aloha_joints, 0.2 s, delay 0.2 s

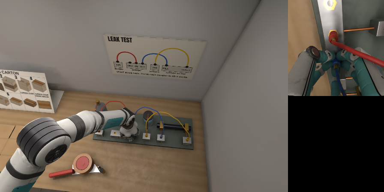R joints 18 57 87 -1 36 26, 626 -186 81, 1 -1 -100, 72 -69 2, 15, tips 0 -16 145, 15 -5 145, 10 12 145, -10 12 144, -14 -5 144. Torso joints 788. Base. Camera 337 -389 1069, 49 19 -85, 37 -93 0
[0.316, 0.991, 1.511, -0.010, 0.621, 0.457, 0.10, 0.000, -0.016, 0.145, 0.015, -0.005, 0.145, 0.010, 0.012, 0.145, -0.010, 0.012, 0.144, -0.014, -0.005, 0.144, 0.788, 0.000, 0.000, 0.000]

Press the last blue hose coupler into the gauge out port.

[0.315, 0.986, 1.513, -0.010, 0.626, 0.458, 0.23, 0.000, -0.027, 0.147, 0.026, -0.009, 0.147, 0.016, 0.022, 0.147, -0.016, 0.022, 0.147, -0.026, -0.008, 0.147, 0.788, 0.000, 0.000, 0.000]
